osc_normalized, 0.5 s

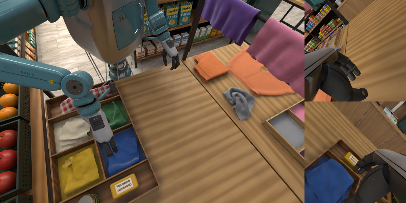R 410 -478 886, 0 -1 -100, 84 -54 0, 80, tips 15 -1 125, 21 94 126, 4 94 126. L 395 8 852, 9 -2 -100, -97 22 -9, 31, tips 15 -24 124, 21 -70 125, 4 -70 125. Base. Camera 602 -535 1379, -26 47 -85, 84 53 4

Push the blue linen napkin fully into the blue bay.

[0.054, 0.042, -0.062, 0.009, 0.000, -0.035, -0.45, 0.000, 0.027, 0.000, -0.001, -0.048, -0.002, 0.000, -0.051, 0.000, 0.000, 0.000, 0.000, 0.000, 0.000, 0.000, 0.36, 0.000, 0.000, 0.000, 0.000, 0.000, 0.000, 0.000, 0.000, 0.000, 0.000, 0.000, 0.000]
